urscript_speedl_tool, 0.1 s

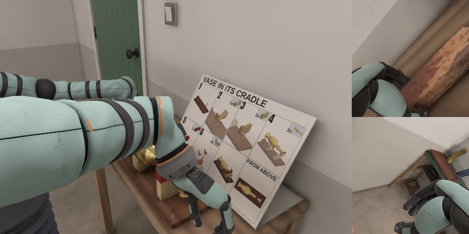R 52 353 310, 0 100 0, 85 0 -53, 22, tips 13 22 105, 18 56 105, 3 57 106. L -117 505 991, 0 100 0, -81 0 -59, 32, tips 13 -19 104, 17 -62 105, 3 -63 105. Base. Camera 522, 0 44 90, 100 0 0

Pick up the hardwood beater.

speedl(in_tool([0.000, 0.000, 0.000, 0.00, 0.00, 0.00]), a=5) # right
rq_move(186) # right
set_thumb([0.000, 0.000, 0.000]) # right
set_index([0.000, 0.000, 0.000]) # right
set_middle([0.000, 0.000, 0.000]) # right
speedl(in_tool([0.000, -0.006, -0.018, 0.00, 0.00, 0.00]), a=5) # left
rq_move(203) # left
set_thumb([-0.008, -0.012, -0.006]) # left
set_index([0.000, 0.000, 0.000]) # left
set_middle([-0.001, 0.016, -0.004]) # left
set_base([0.000, 0.000, 0.00])
